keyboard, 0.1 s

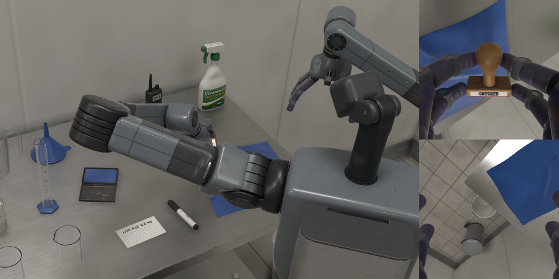R 391 988 1462, 0 100 0, -97 0 23, 151, tips 22 -87 176, 22 87 176, -22 87 176, -22 -87 176. L 79 1227 1548, 31 80 52, -16 -49 86, 23, tips 22 20 176, 22 -22 176, -22 -38 176, -22 38 176. Camera 1332, 4 61 79, 100 -7 0

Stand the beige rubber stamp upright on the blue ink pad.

L> a5 f1 w3 i2 e1 j1 x15
